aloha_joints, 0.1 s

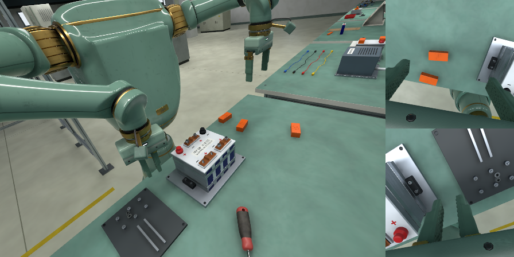R joints 104 47 -125 129 99 -75 118, 338 -202 157, 0 0 -100, -25 -97 0, 20. L joints 113 56 -109 116 -112 99 -153, 413 259 285, 0 0 -100, 0 -100 0, 110. Torso joints 411. Base. Camera 680 -335 504, -61 55 -57, 73 66 -15
[1.972, 0.979, -1.904, 2.025, -1.961, 1.734, -2.666, 1.00, 1.824, 0.819, -2.189, 2.249, 1.723, -1.315, 2.063, 0.18, 0.411, 0.000, 0.000, 0.000]

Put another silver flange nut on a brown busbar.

[2.001, 0.984, -1.886, 2.029, -1.954, 1.772, -2.685, 1.00, 1.809, 0.947, -2.210, 2.308, 1.659, -1.336, 1.981, 0.18, 0.397, 0.000, 0.000, 0.000]
